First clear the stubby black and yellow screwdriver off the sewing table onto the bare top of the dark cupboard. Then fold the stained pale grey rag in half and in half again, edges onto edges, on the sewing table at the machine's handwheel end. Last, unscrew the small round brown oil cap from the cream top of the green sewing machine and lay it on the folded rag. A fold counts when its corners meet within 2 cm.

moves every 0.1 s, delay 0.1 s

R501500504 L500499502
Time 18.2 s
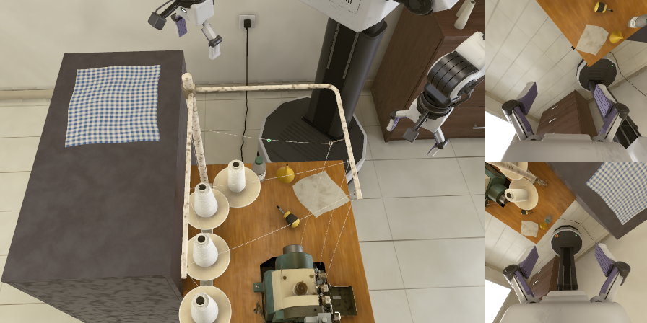C559 R478658425500600500427500568096e509622496 L604694383500600500427500568096e662606426

R501502504e498508498 L500501502
R501508504e498514498 L500507502e497508498
R501516504e498521498 L500515502e497516498
R501524503e500523499 L501523501e497522497
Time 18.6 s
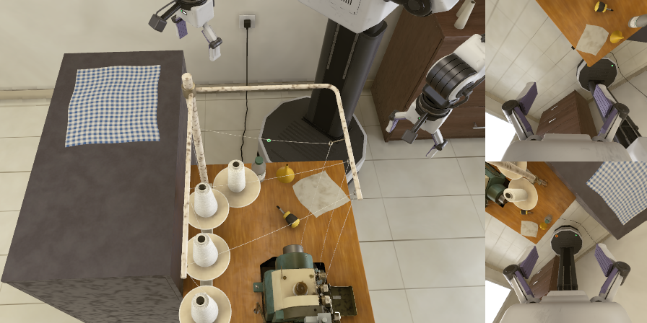C559 R478660425500600500427500568096e509624496 L604696383500600500427500568096e662608426

R500527503e501521500 L500526501e497524496
R500524504e500522500 L500523502e497522497
R501520504e499525499 L500519502e497521499
R501521504e498527498 L500519502e497521499
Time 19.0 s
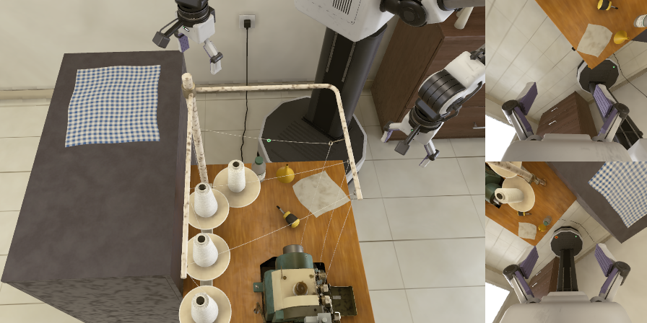C559 R478670425500600500427500568096e510631496 L604706383500600500427500568096e662617425

R501521504e498526498 L500520502e497521498
R500520503e497527497 L500519502e497521499
R500519503e497527497 L500518502e497520499
R500517503e496529497 L500516502e497519500
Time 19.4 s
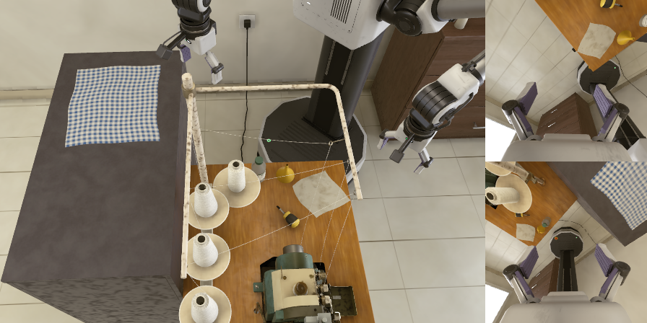C559 R478679425500600500427500568096e510639496 L604715383500600500427500568096e662625425

R501511504e495528496 L500510502e497515501
Re496519497
hold
L501499502
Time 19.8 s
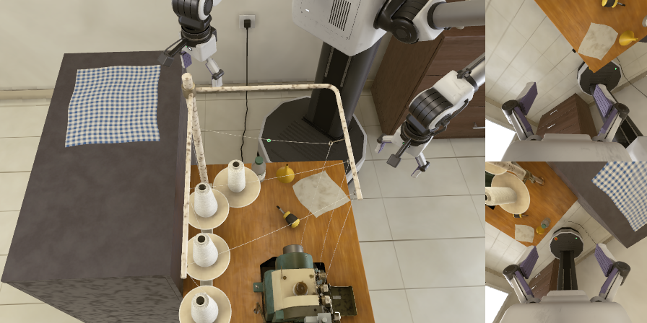C559 R478683425500600500427500568096e509648496 L604718383500600500427500568096e662631426

hold
hold
R486498513500501500500 L492508503503506503500
R471494524499503501500 L483517506506512506500
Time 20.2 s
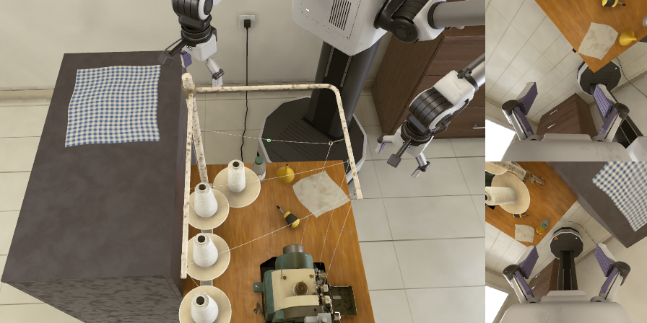C559 R478683425500600500427500568096e509648496 L604719383500600500427499569096e662631426

R465492530499504501500 L477522508507515508500
R467493532500503501500 L476522508506516509497
R470494532500503500500 L477523508505516509500
R472494532 L477525508505516510495
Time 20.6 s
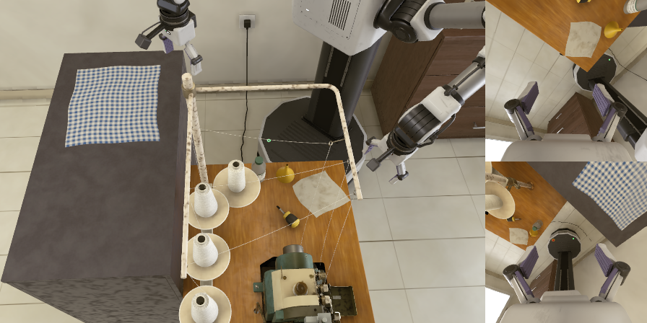C559 R464680437499600500430500572096e505638503 L594728386490599511445485582093e655632421

R475495533499502500500 L477525508505515511500
R477495535 L476526507504515511496
R479496536500502500500 L476527508503516511500
R481498536 L477527508502516511496
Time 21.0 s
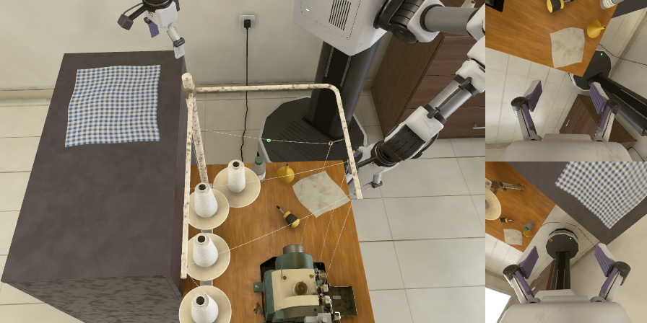C559 R454678450500600498432501573096e502629513 L585739388481596522467473590083e644635416

R483499535499501499500 L478527506501514512500
R486500535 L479527506501513511496
R489501536499500499500 L480526505500513511500
R491502536499499498500 L480525504500513511495
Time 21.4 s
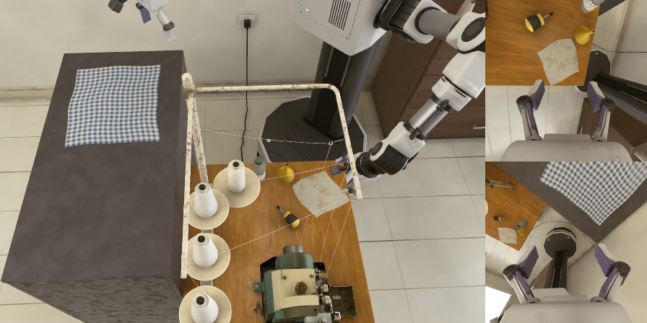C559 R447679464501600497433503574096e499622524 L575751391473592529491467594075e632641410

R494503536499498498500 L480525502500513511500
R496504535499498498500 L481525500500513511496
R499505534499498498500 L481526498499513511500
R501505530499498498500 L481525496499513512496
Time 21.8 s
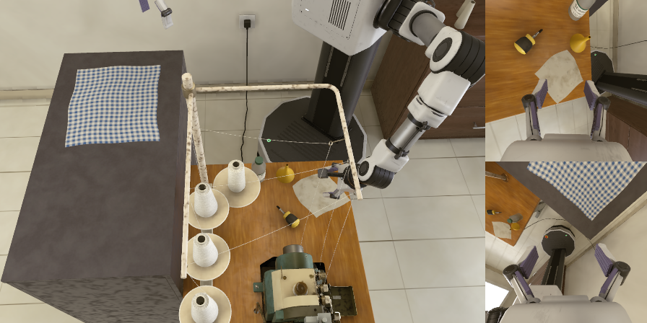C559 R445681478504600495431507572096e497615536 L567762391466587536514467593065e620649406

R501503520 L480524493500513513500
R500501508 L481522489499514514495
L482519485498514514500
L483515482497514513496
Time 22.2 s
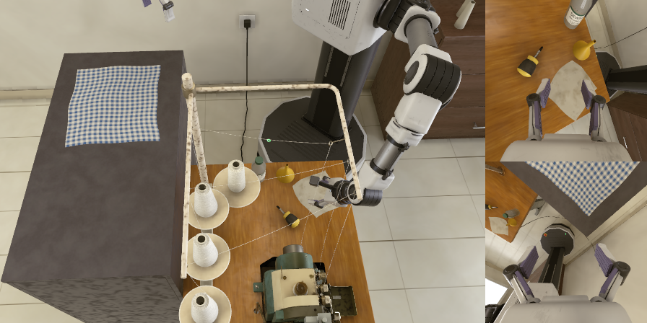C559 R445682484506600494430508571096e497613543 L559772387459581543538472588056e609662402

R501499502500500499500 L484511481495514512500
L485508481494515511500
L487505480492515509500
L488504480491516507500
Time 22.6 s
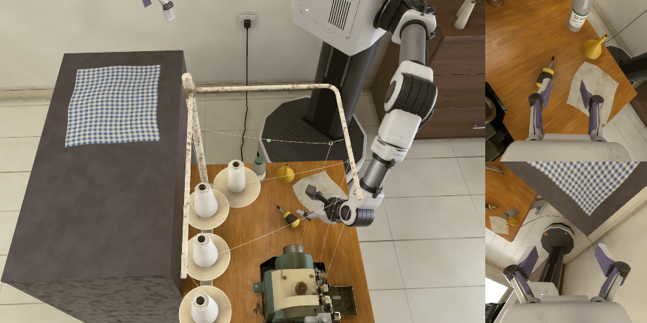C559 R445682484507600494430509571096e496613543 L553776379457577547559485579052e601674401

L489502481490516505500
L490503483490515504500
L491510492493510502500
L493517500496504501500
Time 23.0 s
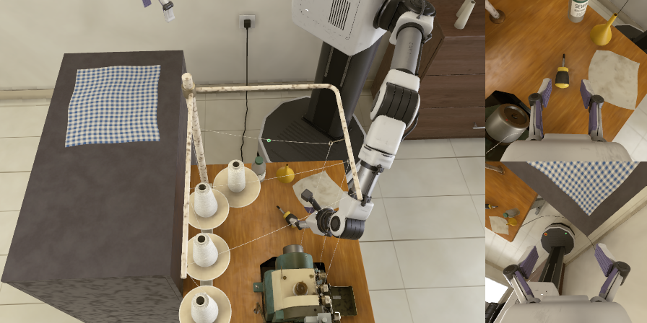C559 R445682484507600494430509571096e496613543 L548778371462580546576498565052e595684402

L496513504
hold
hold
L501499501
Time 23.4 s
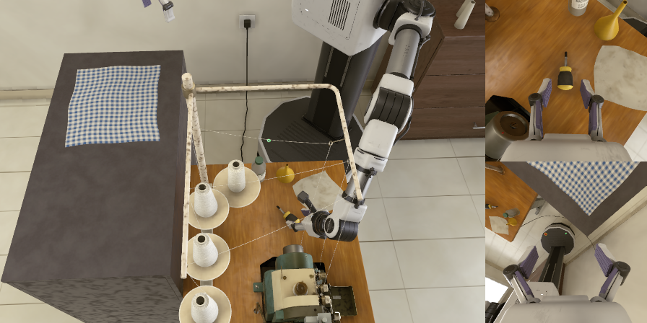C559 R445682484507600494430509571096e496613543 L547783371462581546577500564052e593688402

hold
hold
hold
R501499502 L501498502
hold
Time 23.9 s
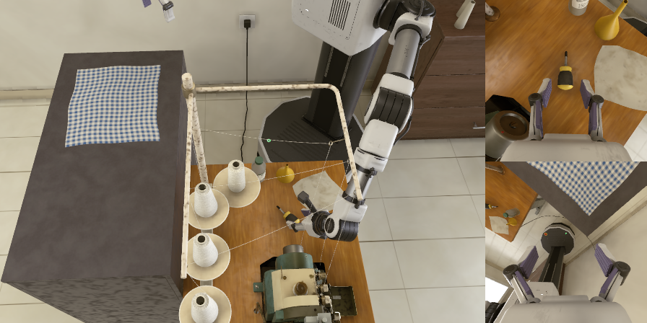C559 R445682484507600494430509571096e496613543 L547783371462581545577500564052e593688402

hold
R500499502
hold
L499505503
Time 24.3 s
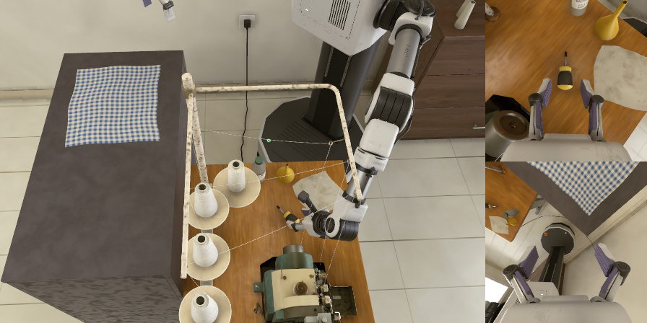C559 R445682484507600494430509571096e496613544 L547783371462581545577500564052e593688402

L496516506
L495523507
L496523505
L499517503
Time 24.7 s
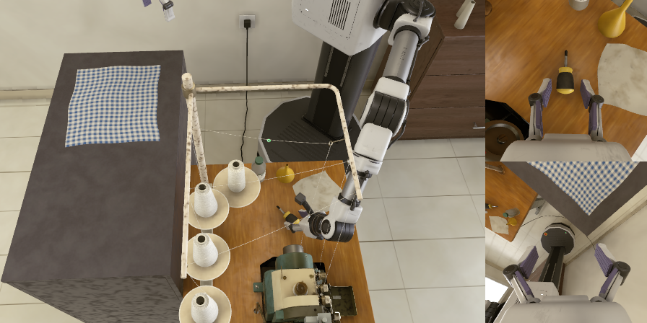C559 R445682484507600494430509571096e496613544 L545790373462581546577500564052e591693403

L500507502
hold
hold
hold
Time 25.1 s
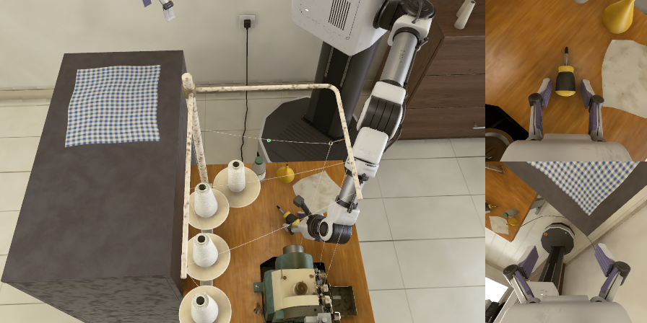C559 R445682484507600494430509571096e496613544 L545793373462581546577500564052e590697403

L501499501500500500460
L501499501500500500460
L501499502500500500460
L500499502500500500490
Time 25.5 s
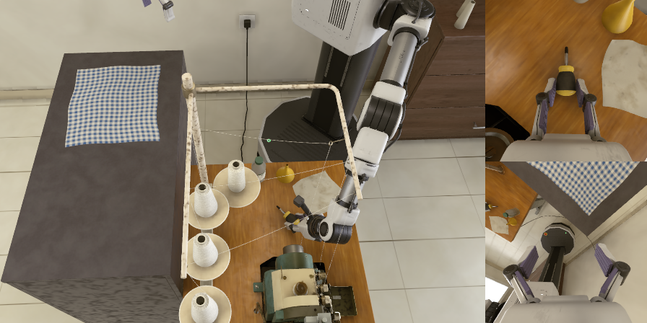C559 R445682484507600494430509571096e496613544 L545793373462581546577500564035e591698403

L500499502500500500490
L500499501499500500490
hold
hold
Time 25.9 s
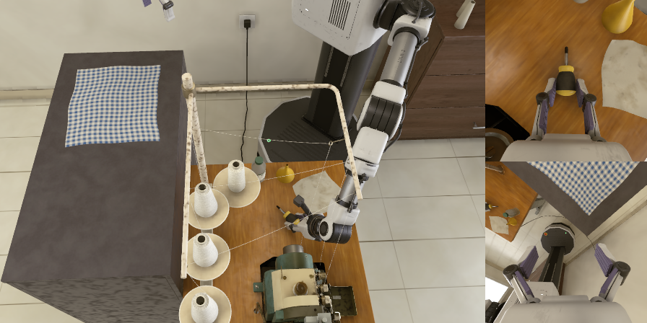C559 R445682484507600494430509571096e496613544 L545793373462581545577500564034e590697403

L500499501500500500500
hold
hold
L500486503500499500500
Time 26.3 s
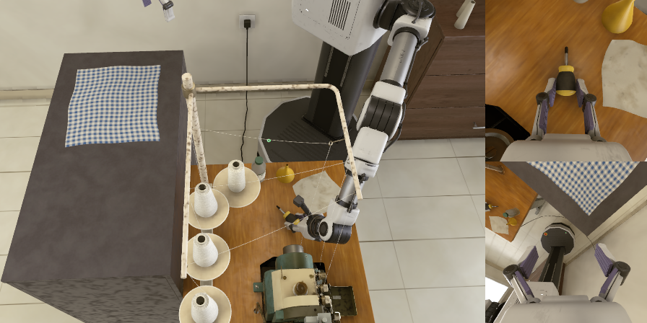C559 R445682484507600494430509571096e496613544 L545793373462581546577500564034e590698403

L498473505502498501500
L493467513506493502500
L487469523510489503500
L481468529512486503500
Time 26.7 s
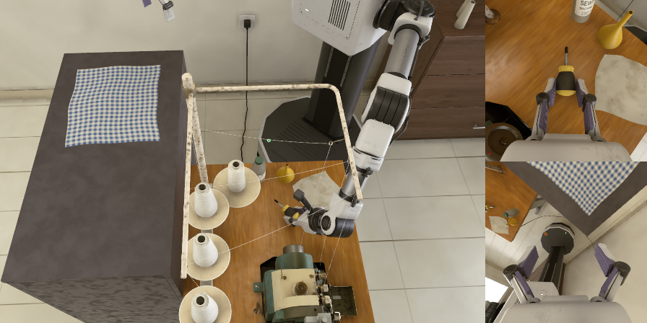C559 R445682484507600494430509571096e496613544 L543784376458578547572498569034e591688403

L478466531512485502500
L476464534512486501500
L475462536512487500500
L473462537510489498500
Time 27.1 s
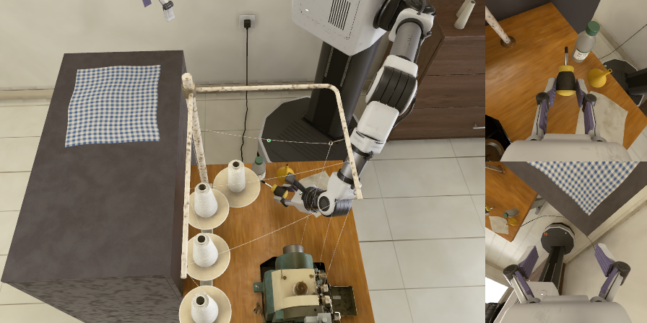C559 R445682484507600494430509571096e496613544 L534770389446569548557487581034e591673405

L472464537508492496500
L470466538506493495500
L469467537505494494500
L467469534503495493500
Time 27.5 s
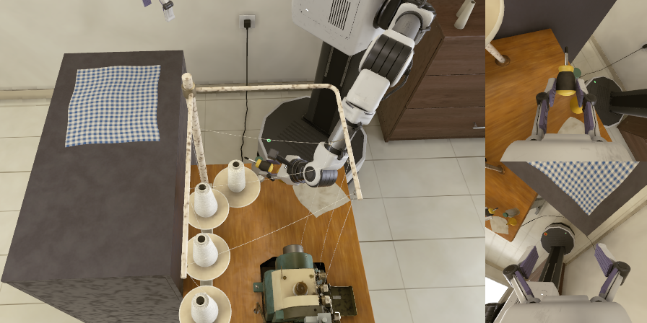C559 R445682484507600494430509571096e496613543 L522756404445568548545476586034e584658413

L463470531500495492500
L457472526498494493500
L453474519496494494500
L450476512495494496500
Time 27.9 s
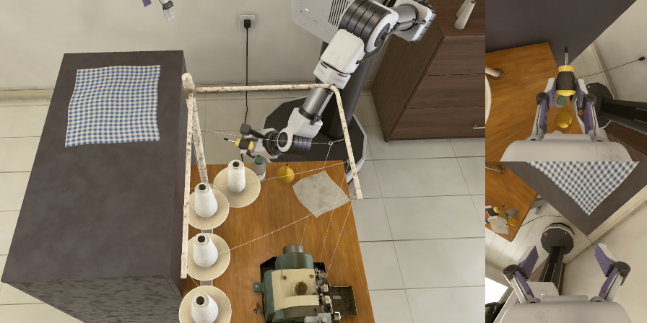C559 R445682485507600494430509571096e496613543 L506745416449574543535472590034e572646429

L448478507494493497500
L448481502494493499500
L446483498494493500500
L445486495494493502500
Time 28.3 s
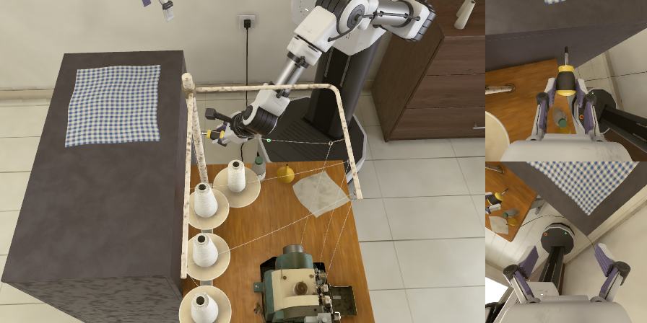C559 R445682485507600494430509571096e496613543 L484737418450580532525478594034e561646443

L444488493493492503500
L444492491492491504500
L444495490492490506500
L446501491492489508500
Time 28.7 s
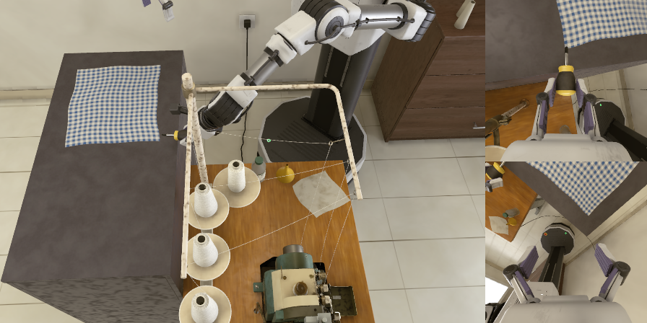C559 R445682485507600494430509571096e496613544 L461733415445582518515488598034e552656447

L449506490492489509500
L458512492493490509500
L470515494495491508500
L484516497497494506500
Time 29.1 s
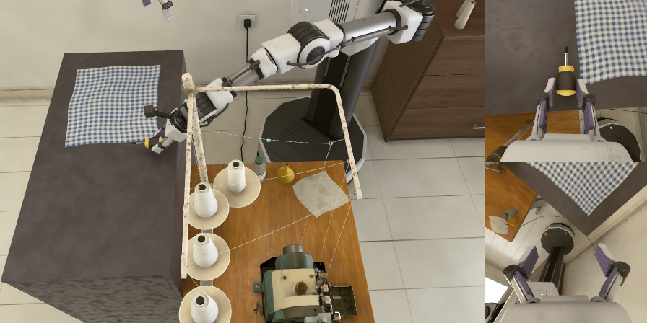C559 R445682485507600494430509571096e496613544 L441737411436577502502498600034e546677447

L496514500
L502508501
L504502502
hold
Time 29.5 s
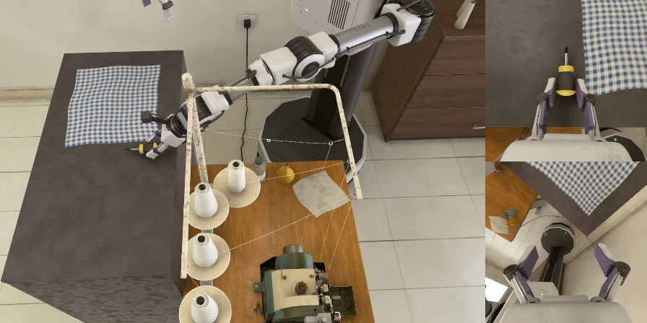C559 R445682485507600494430509571096e497612544 L438742410433575499498500600034e544689447

hold
hold
hold
L504499501500500501517
hold
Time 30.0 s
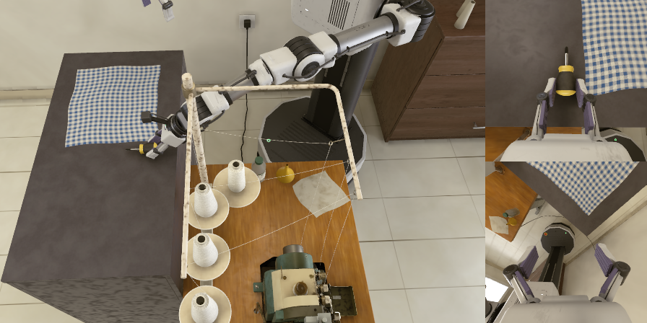C559 R445682485507600494430509571096e496613544 L438742410433575499498500600034e544689447

hold
hold
hold
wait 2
L512486502
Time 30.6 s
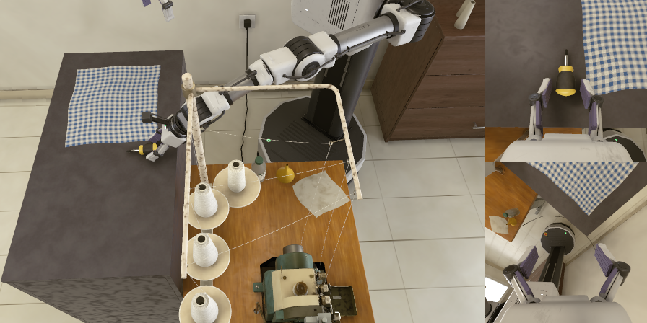C559 R445682485507600494430509571096e496613544 L438742410433574499498500600052e544689447

L520476502501499499500
L528474502504495496500
L532485502508491492500
L534492501510488490500
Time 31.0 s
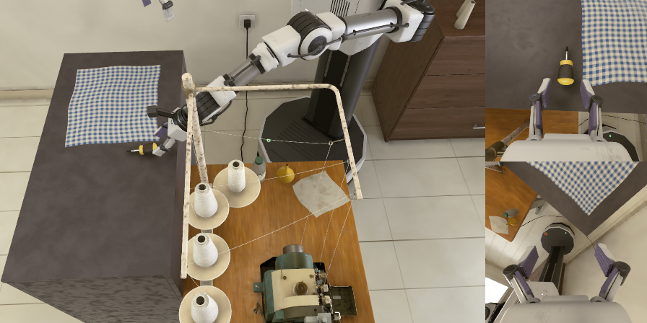C559 R445682485507600494430509571096e496612544 L445734410435576498493497600052e546671449

L535497501511487489500
L535499501511486489500
L536499501511486489500
L536501501510485489500
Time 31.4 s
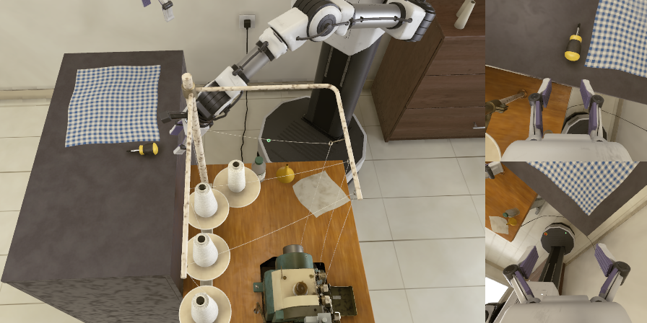C559 R445682485507600494430509571096e496613543 L458733410447585499473484595052e549658451

L536502501509484489500
L537504502508484489500
L537505501507484489500
L538507500506484489500
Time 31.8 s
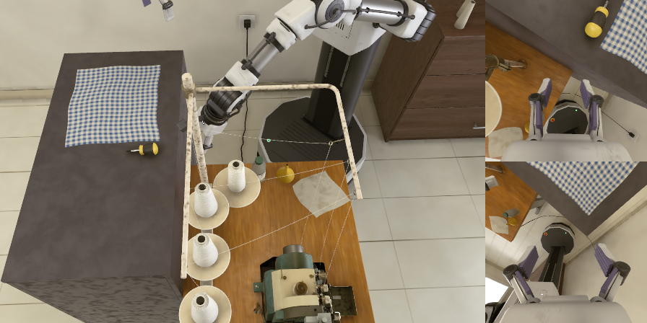C559 R445682485507600494430509571096e496613544 L473734410459591499450479584052e552650453

L539508500506483489500
L539509500505482489500
L540509499504482489500
L541511498502482489500
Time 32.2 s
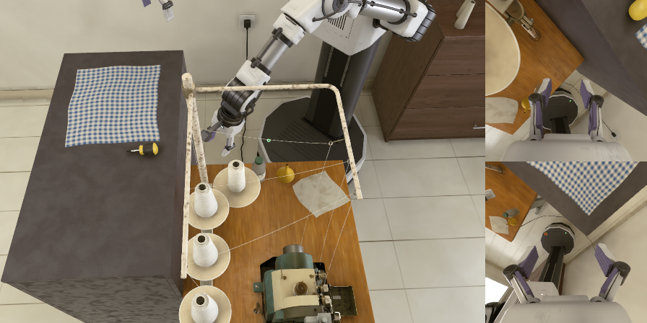C559 R445682485507600494430509571096e496613544 L488738410473596498429482568052e555644454

L542512498501482490500
L543514497500482490500
L544514495500482490500
L546516494499482490500
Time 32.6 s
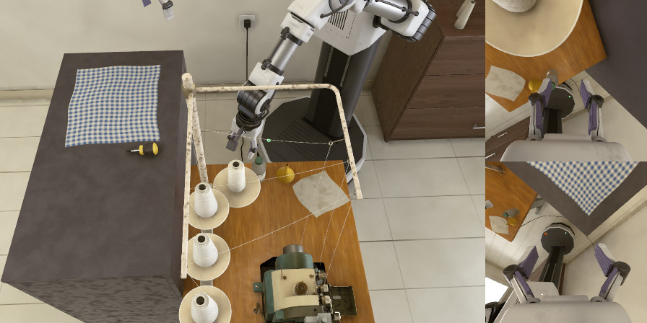C559 R445682485507600494430509571096e496613544 L505743409487599494412491547052e558640454

L547518493498482490500
L549520493497481490500
L549521492497481491500
L551523492497481492500
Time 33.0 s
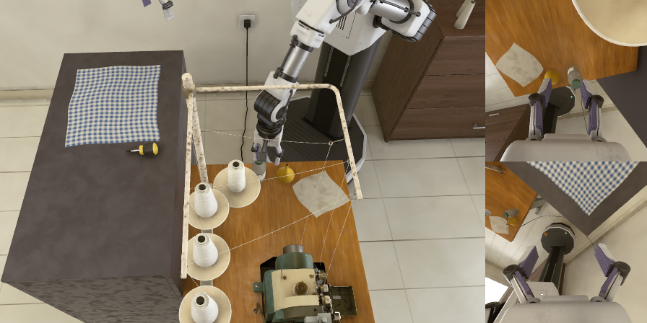C559 R445682485507600494430509571096e496613544 L524750406501599490403504523052e561638451

L553525492497480493500
L553528492498480495500
L551530493498480497500
L548531494499480499500
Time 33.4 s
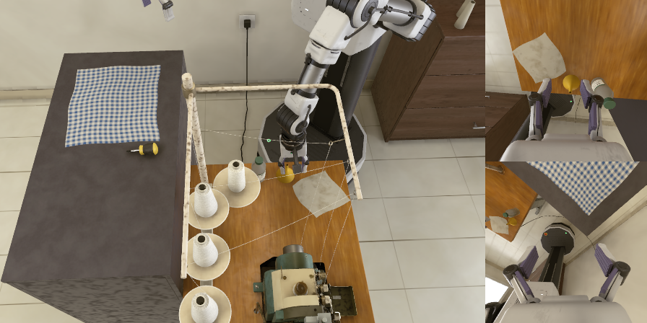C559 R445682485507600494430509571096e496613544 L545761402511599489401511495052e566640441

L543530496501480502500
L538529498502480504500
L533529499502480506500
L527528500503481507500
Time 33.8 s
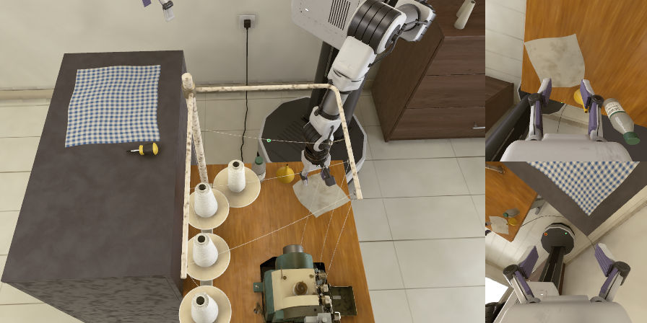C559 R445682485507600494430509571096e496613544 L562773401509599495406507468052e576645426

L521526501503483507500
L513526501502488505500
L507525501501493503500
L503516501
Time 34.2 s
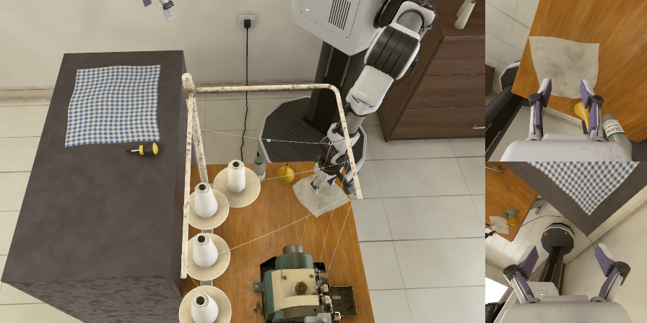C559 R445682484507600494430509571096e496613544 L569784401501600500414501449052e586653415

L501506501499499501500
hold
hold
L500511501
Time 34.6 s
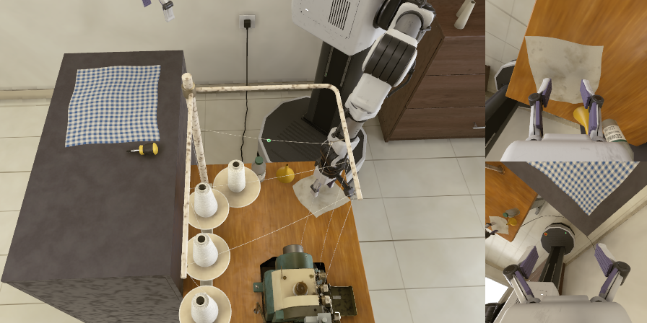C559 R445682485507600494430509571096e496613543 L569787400500600500415500447052e586657413

L499523501
L499525501
L500517501
L501508501
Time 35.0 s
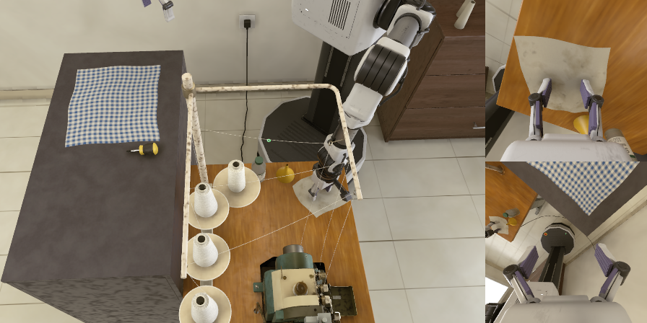C559 R445682484507600494430509571096e496613543 L568795400500600500415500447052e583664412

L502506501500500500500
hold
hold
L508506497500507500500
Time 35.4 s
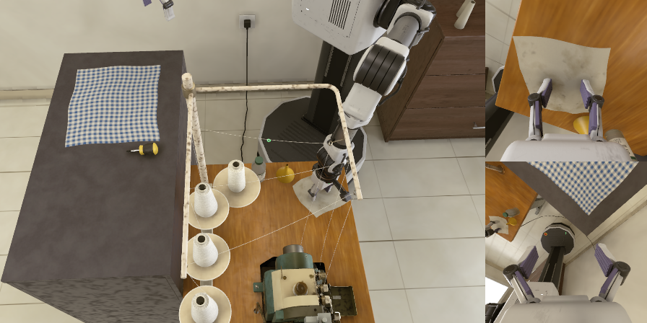C559 R445682485507600494430509571096e496613543 L568795400501600500415500448052e582665412

L515505492500514500500
L520505489500518500500
L521504488500518500500
L522503488500519500500
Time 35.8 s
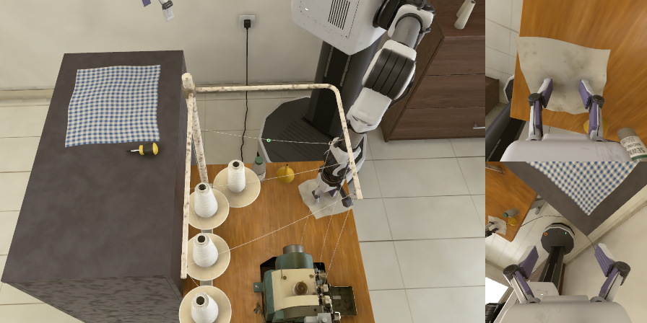C559 R445682485507600494431509571096e496613543 L573795397500600500406500465051e587665409

L521503489500519499500
L520502490500518499500
L518502491500516499500
L512502494500510499500
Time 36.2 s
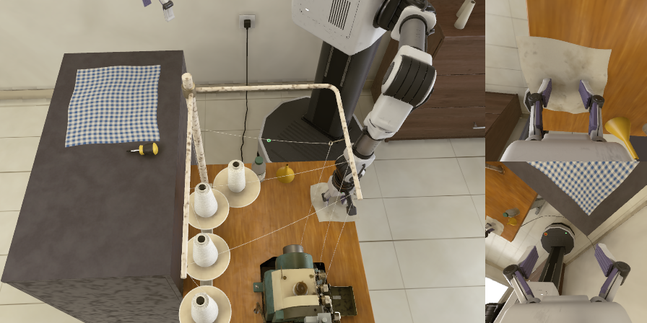C559 R445682485507600494430509571096e496613543 L580795392499600500400499490051e597665404

L506502498
hold
hold
hold
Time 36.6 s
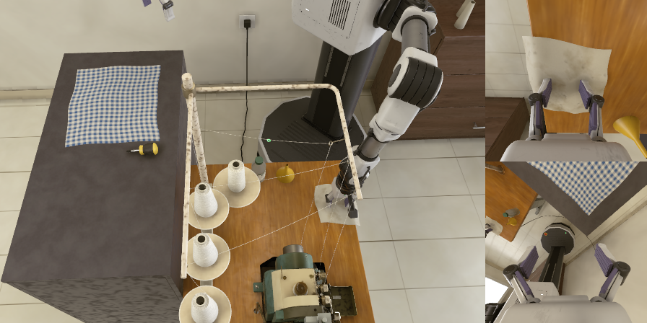C559 R445682485507600494430509571096e496613543 L582795391499600500400499496051e601665403

L504490501500500501500
L506480501501500503500
L511480501503501509500
L516488502504502514503
